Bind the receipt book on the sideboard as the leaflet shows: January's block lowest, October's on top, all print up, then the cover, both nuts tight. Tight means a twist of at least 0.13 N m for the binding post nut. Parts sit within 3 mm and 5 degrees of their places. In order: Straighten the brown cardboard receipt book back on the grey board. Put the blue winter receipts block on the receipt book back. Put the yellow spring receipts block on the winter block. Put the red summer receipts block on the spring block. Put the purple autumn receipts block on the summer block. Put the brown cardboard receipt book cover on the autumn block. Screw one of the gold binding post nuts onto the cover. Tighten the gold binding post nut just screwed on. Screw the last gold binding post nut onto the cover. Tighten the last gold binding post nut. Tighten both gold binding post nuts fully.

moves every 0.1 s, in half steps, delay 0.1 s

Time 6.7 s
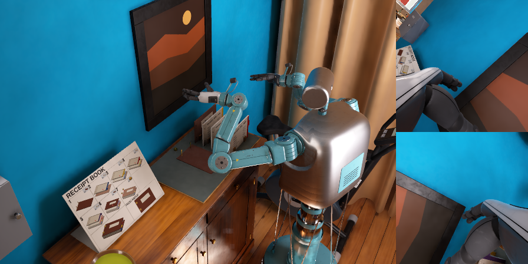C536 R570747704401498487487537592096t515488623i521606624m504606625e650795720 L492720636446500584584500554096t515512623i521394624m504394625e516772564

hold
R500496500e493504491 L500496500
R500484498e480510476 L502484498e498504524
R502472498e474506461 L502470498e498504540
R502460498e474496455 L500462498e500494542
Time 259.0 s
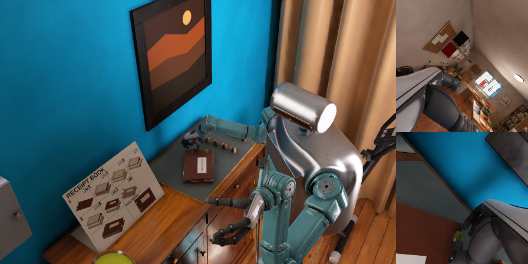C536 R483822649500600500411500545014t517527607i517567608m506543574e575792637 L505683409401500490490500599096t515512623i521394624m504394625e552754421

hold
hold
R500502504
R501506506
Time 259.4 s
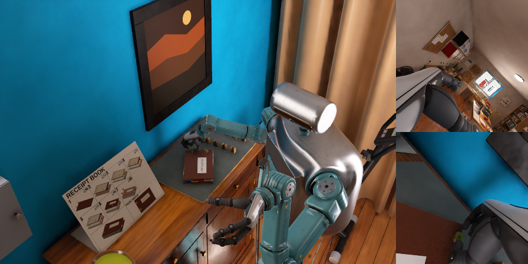C536 R483822649500600500411500545014t517527607i517567608m506543574e575792638 L505683409401500490490500599096t515512623i521394624m504394625e552754421

R502512504
R500516502
R500512500
hold
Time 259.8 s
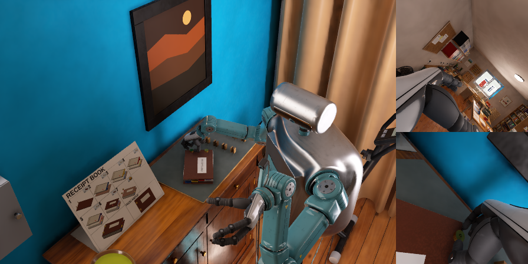C536 R483825650500600500411500545014t517527607i517567608m506543574e576792637 L505683409401500490490500599096t515512623i521394624m504394625e552754421

hold
hold
R500502500t501504500i501495500
R500504500
R500504500i501495500
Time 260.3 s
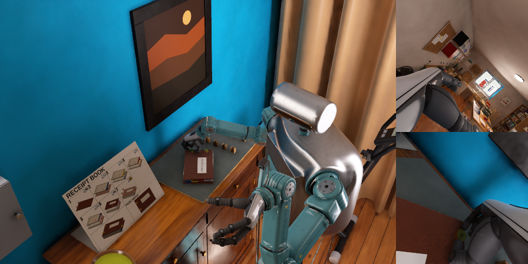C536 R483825650500600500411500545010t517529607i518564608m506543574e576792637 L505683409401500490490500599096t515512623i521394624m504394625e552754421

R500502500500502500500t500503500i500495500
Rt500498499i500499499
Rt500503497i501494497m500500499
R500502500500502500500t501510495i502490494m500500497
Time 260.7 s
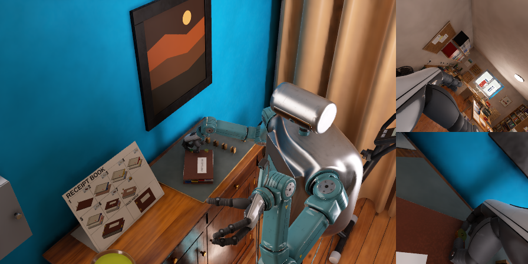C536 R483826650500600500411500546008t517529606i518562608m506543574e576792637 L505683409401500490490500599096t515512623i521394624m504394625e552754421

R500500500500510500500t502514493i503486492
R502500500500534500500t501513494m500500497
R502500500500558500500t502515493i503484492m500500497e471522465
R502500498500570500500m500500497
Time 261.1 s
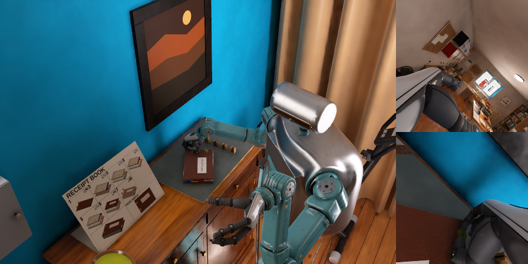C536 R483826650500600500424500565007t516531606i519562608m506544570e573795632 L505683409401500490490500599096t515512623i521394624m504394625e552754421

R502500500500570500500m500500497
R500500498500558500500
R498500498500542500500m500500497
R498500498500524500500
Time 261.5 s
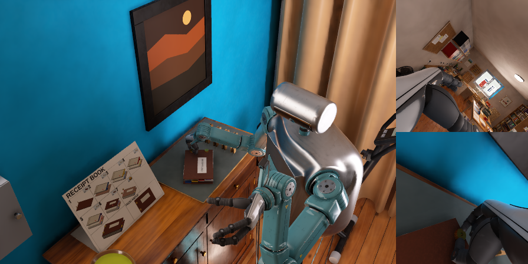C536 R484825650500600500457500590006t515531607i518561608m506544567e565799624 L505683409401500490490500599096t515512623i521394624m504394625e552754421

hold
Rm500501498
hold
R496500498500502500500
R496502498500514500500
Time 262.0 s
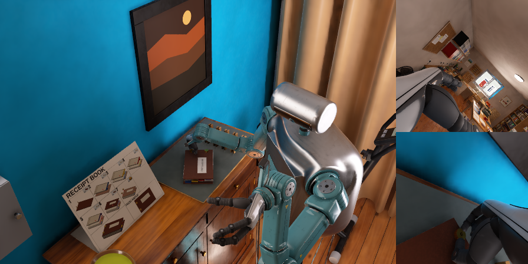C536 R484825650500600500461500592006t515531607i518561608m506545564e564799623 L505683409401500490490500599096t515512623i521394624m504394625e552754421

R496502498500526500500
R496502498498532500500t506515492m500501499
R496502498498530498500
R496502498500518498500
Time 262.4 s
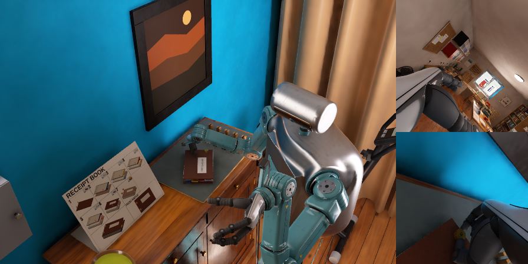C536 R484825650499600500479500598007t514531607i518561608m506545563e558800619 L505683409401500490490500599096t515512623i521394624m504394625e552754421

hold
R496500498500500500500
hold
R494500497500502500500
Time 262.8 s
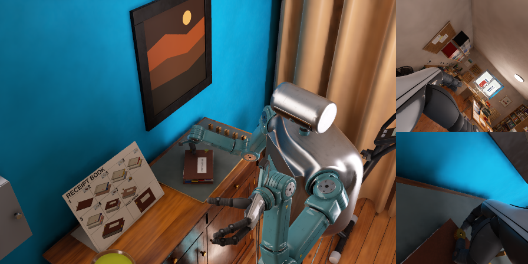C536 R484825650500600500484500599007t514532607i518561608m506546563e558800618 L505683409401500490490500599096t515512623i521394624m504394625e552754421

R494500497500514500500t508515492
R496500498498526500500
R496502498498532500500
R496502498500530500500e473494489
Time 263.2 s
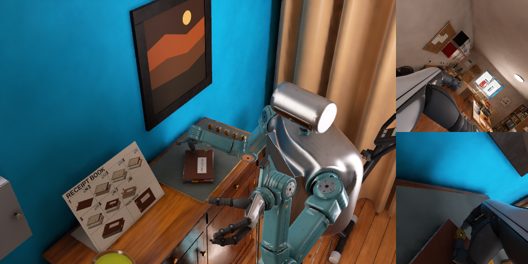C536 R484825649500600500500500600007t517531607i518561608m506546563e553800616 L505683409401500490490500599096t515512623i521394624m504394625e552754421

R496500498500518500500
hold
hold
hold
R496500502500496500500t503511495i502489494
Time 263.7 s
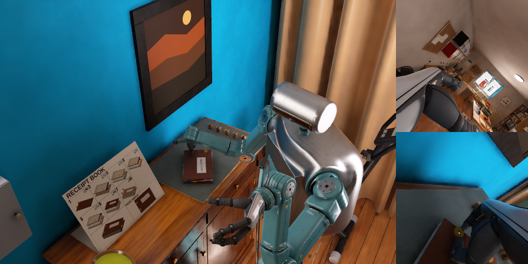C536 R484826649500600500509500600006t518532607i518560608m506546563e551799615 L505683409401500490490500599096t515512623i521394624m504394625e552754421

R496500502500492500500t501504498i501496498
R496500502500488500500t500499500i500501500
R496500502500484500500t500498500
R498500500500484500500t500497500i500502500
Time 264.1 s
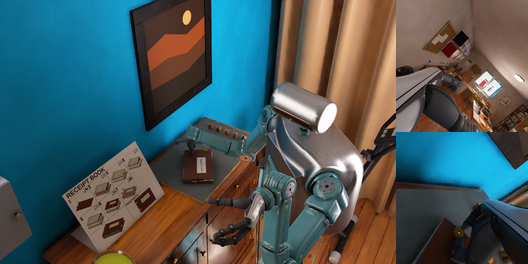C536 R484825649500600500503500600007t518531607i518561608m506546563e553799616 L505683409401500490490500599096t515512623i521394624m504394625e552754421

R500496500500484500500t500497500i500502500
R500488500500484500500t499494501i499507499m500499502
R502482500500484500500t500497500i499507499m500499505
R508484501500474500500i499505499m500500506
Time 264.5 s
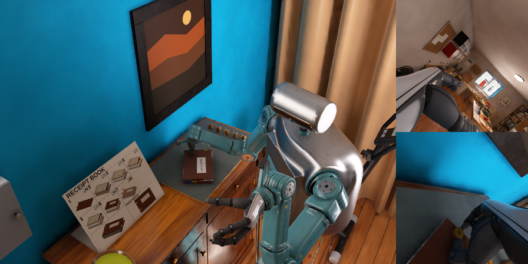C536 R483824649500600500491500600014t517526607i518566608m506545564e555799618 L505683409401500490490500599096t515512623i521394624m504394625e552754421

R514488501500462500500i500501500m500500506
R524492500500452500500m500500505
R530494501500444500500t500500499m500499505
R534498499498438500500
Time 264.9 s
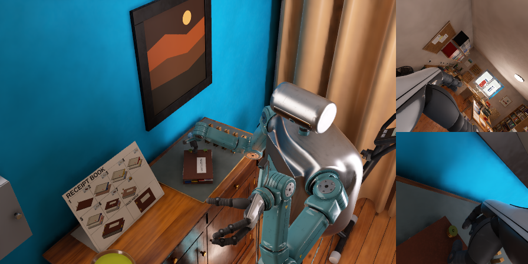C536 R487821649500600500463499593016t518526607i517568608m506545571e567799624 L505683409401500490490500599096t515512623i521394624m504394625e552754421

R534500499498434500500
R536500500500434500500e584474545
R536502502500436500500m500500501
R534504499500440500500
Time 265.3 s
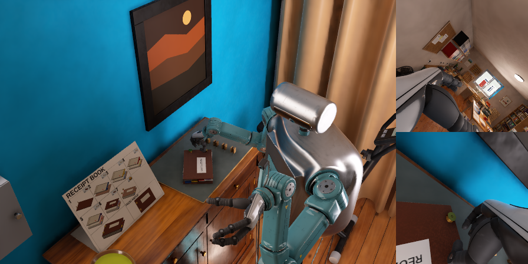C536 R495821649500600500424500565015t518526606i517568608m506544574e585795633 L505683409401500490490500599096t515512623i521394624m504394625e552754421

R530502501498446500500
R526502501498454500500
R520504500500466500500
R512504501500482500500
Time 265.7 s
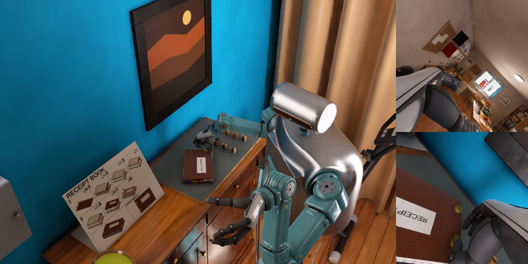C536 R501822649500600500405500532015t518526606i517568608m506544574e595788638 L505683409401500490490500599096t515512623i521394624m504394625e552754421

R504502500
hold
R500500500500500500500
hold
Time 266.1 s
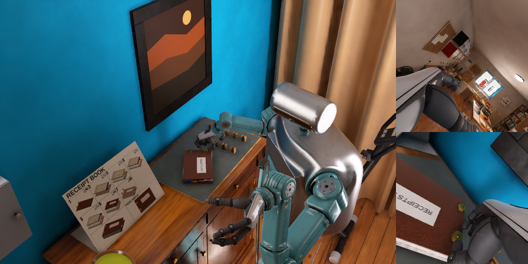C536 R502822649500600500404500527015t518526606i517568608m506544574e596788639 L505683409401500490490500599096t515512623i521394624m504394625e552754421

hold
R498504500
R498508500
R498512500
R500514500
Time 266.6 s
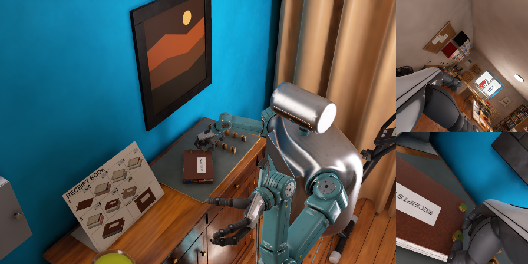C536 R501824649500600500404500528015t518526606i517568608m506544574e596788638 L505683409401500490490500599096t515512623i521394624m504394625e552754421

R500510500
hold
hold
R500504500t500503500i500497500
R500506502t500505500i500495500
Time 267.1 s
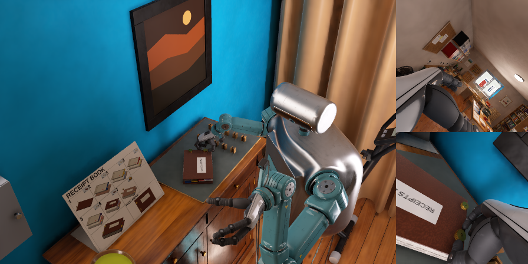C536 R501825649500600500404500528015t518526606i517568608m506544574e596788638 L505683409401500490490500599096t515512623i521394624m504394625e552754421

hold
Ri501495500
Rt500497500i501495500
R500500500500502500500i500497500
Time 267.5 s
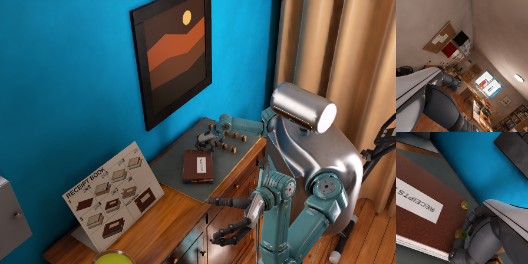C536 R501826650500600500404500528009t518530606i518563608m506544574e596788638 L505683409401500490490500599096t515512623i521394624m504394625e552754421

R500500500500504500500t500504498i501495497m500500499
R500500498498508500500t501511496i502491494m500500497
R502500498500532500500t501516494i503487492
R502500498500558500500t501513494m500500497
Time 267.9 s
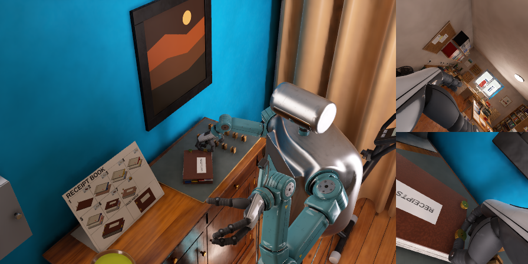C536 R501826650500600500406500533008t518530606i518561607m506544573e595791635 L505683409401500490490500599096t515512623i521394624m504394625e552754421

R500500498500570500500t502515493i502485492m500500497
R500500498500570500500m500500497
R502500500500560500500m500500497
R504500502500544500500m500500497
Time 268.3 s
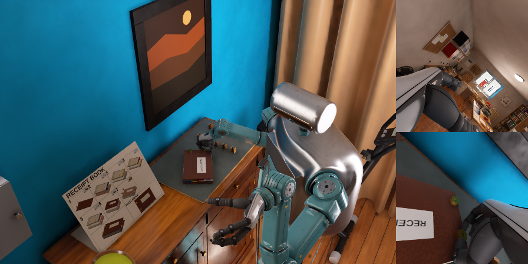C536 R501825649499600500432500573007t514531607i518562608m506544569e587799624 L505683408401500490490500599096t515512623i521394624m504394625e552754421

R504500502500526498500
Rt507515492m500500497
hold
Rm500500497
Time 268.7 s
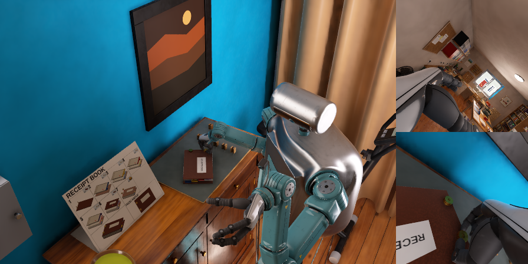C536 R501825649500600500444500583007t515531607i519562608m506544566e585801622 L505683409401500490490500599096t515512623i521394624m504394625e552754421

R500500500
hold
Rm500501499
hold
Rt505513494i502487493
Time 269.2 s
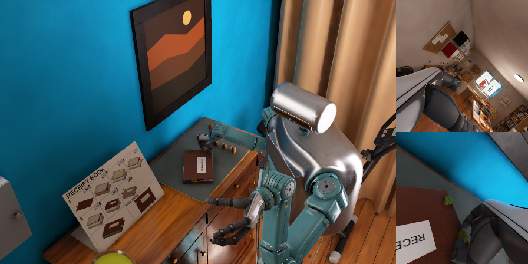C536 R501825649500600500444500583008t515531607i519562608m506545563e584801622 L505683409401500490490500599096t515512623i521394624m504394625e552754421

R502500502500498500500t502506497i500494497
R502502502500494500500t500499500i500501500m500499501
R502502504500490500500
R504502504500488500500t499497500i500502500
R502498502500486500500t499497501i500503500
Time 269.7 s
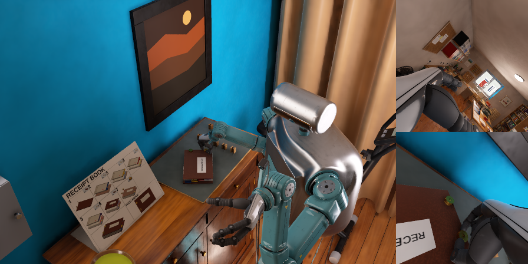C536 R502826649500600500439500579009t516530607i519563608m506544564e586800624 L505683409401500490490500599096t515512623i521394624m504394625e552754421

R500496500500486500500t499495500i499506500
R498490500500486500500t501496500m500499505
R498484500500486502500t502499499i499503500m500500506
R488484501500486500500m500500506
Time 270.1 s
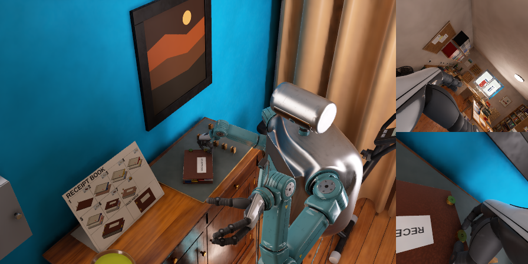C536 R502824649500600500431500573016t515525607i518568608m507543566e588798626 L505683409401500490490500599096t515512623i521394624m504394625e552754421

R472488501500488500500m500500506
R456492500500492500500
R448496499500494500500m500500503
R446498500500496500500
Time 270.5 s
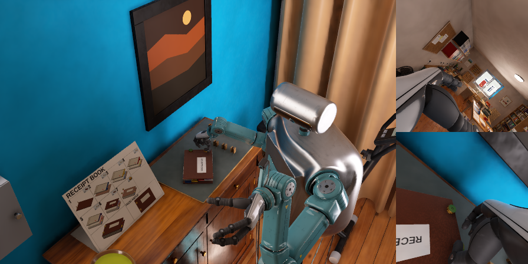C536 R495822649500600500426500567015t517526606i517568608m506543573e581797629 L505683409401500490490500599096t515512623i521394624m504394625e552754421

R444500500500496500500
R450502501m500500501
R458502502
R474502499
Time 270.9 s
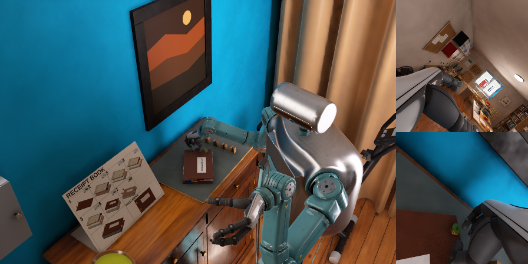C536 R484822650501600500425501566015t517526606i517568608m506543574e571797630 L505683409401500490490500599096t515512623i521394624m504394625e552754421

hold
hold
hold
R502504502
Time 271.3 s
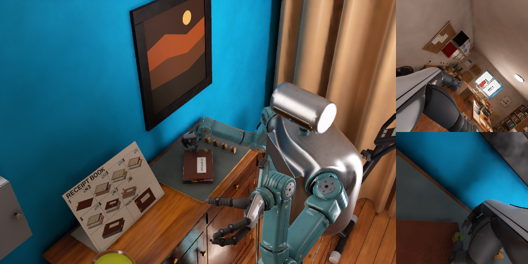C536 R482822650500600500425500566015t517526606i517568608m506543574e570796630 L505683409401500490490500599096t515512623i521394624m504394625e552754421

R504506504
R504512502
R502516500
hold
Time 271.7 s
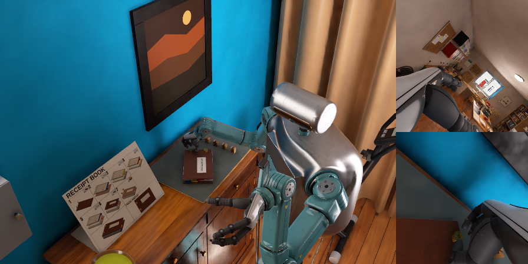C536 R482824650500600500425500566015t517526606i517568608m506543574e571797630 L505683409401500490490500599096t515512623i521394624m504394625e552754421

R500504500
hold
hold
R500504500t501505500i500494500
R500506500
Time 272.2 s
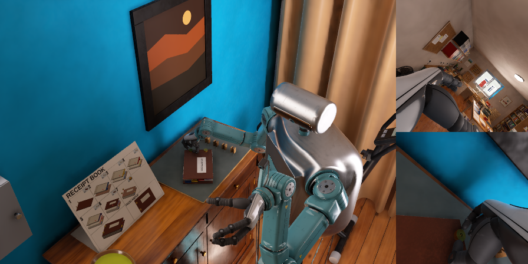C536 R482825650500600500425500566015t517526606i517568608m506543574e571797629 L505683409401500490490500599096t515512623i521394624m504394625e552754421

hold
Ri501494500
Rt500497500i501494500
Rt500500499i501497498
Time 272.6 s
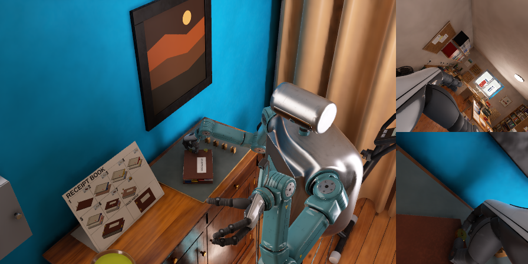C536 R482825650500600500425500566008t517529607i518561609m507543574e571797629 L505683409401500490490500599096t515512623i521394624m504394625e552754421

R500502500500502500500t500507496i501493495m500500497
R502502498500510500500t501514494i502488492
R502500498500534500500t501514493i502487492m500500497
R502500500500558500500t502515493i503484492m500500497e463514466
